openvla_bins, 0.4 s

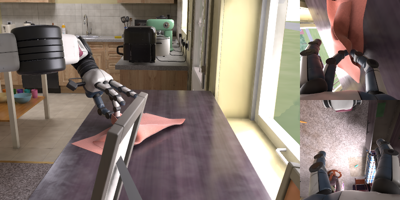R -749 90 218, -1 96 28, 100 2 -4, 126, tips 0 -75 145, 23 74 147, 0 74 147, -23 74 147. L -100 41 898, 52 81 -28, -51 55 66, 0, tips 0 9 146, 23 -77 145, 0 -5 148, -23 -87 141. Camera 1382, 1 -96 -28

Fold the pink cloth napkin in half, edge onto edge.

128 128 128 128 128 128 255 128 128 128 128 128 128 128 128 128 128 128 128 129 127 127 128 128 128 13 128 150 133 128 115 120 128 98 137 128 120 122
